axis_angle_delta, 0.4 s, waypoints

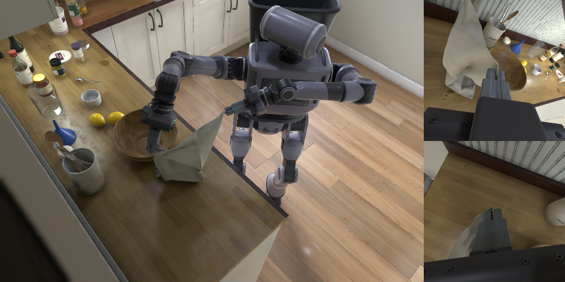R 597 -485 365, 53 -23 -82, -24 -96 12, 2. L 408 -246 355, 21 -91 -36, -86 -35 37, 2. Camera 1218 -272 1193, -62 -2 -78, -7 100 2

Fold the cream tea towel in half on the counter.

right position: -1.2 -4.5 7.1; rotation: -0.38 -0.84 -0.39 12.6; gripper: 0.0
left position: -3.2 -2.8 7.3; rotation: -0.92 -0.02 -0.39 10.9; gripper: 0.0
